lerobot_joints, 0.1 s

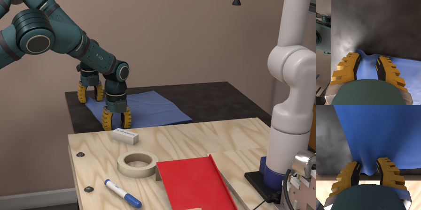R joints -3 52 13 85 -38 55 -62, 615 -62 -3, 0 0 -100, 99 16 0, 38. L joints 7 39 6 101 -35 45 -57, 564 212 -3, 1 0 -100, 99 16 1, 38. Torso joints 130. Camera 366 -1428 629, 26 89 -37, 96 -27 3
{"right_j1.pos": -3.4, "right_j2.pos": 52.4, "right_j3.pos": 13.4, "right_j4.pos": 84.7, "right_j5.pos": -38.1, "right_j6.pos": 54.6, "right_j7.pos": -61.9, "right_grip.pos": 44, "left_j1.pos": 7.4, "left_j2.pos": 38.9, "left_j3.pos": 6.5, "left_j4.pos": 100.6, "left_j5.pos": -35.1, "left_j6.pos": 45.3, "left_j7.pos": -56.9, "left_grip.pos": 43, "t1.pos": 130.0}

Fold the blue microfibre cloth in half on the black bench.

{"right_j1.pos": -3.3, "right_j2.pos": 52.8, "right_j3.pos": 13.3, "right_j4.pos": 84.5, "right_j5.pos": -38.0, "right_j6.pos": 54.6, "right_j7.pos": -62.0, "right_grip.pos": 42, "left_j1.pos": 7.4, "left_j2.pos": 39.1, "left_j3.pos": 6.4, "left_j4.pos": 100.6, "left_j5.pos": -35.1, "left_j6.pos": 45.1, "left_j7.pos": -56.8, "left_grip.pos": 41, "t1.pos": 129.7}
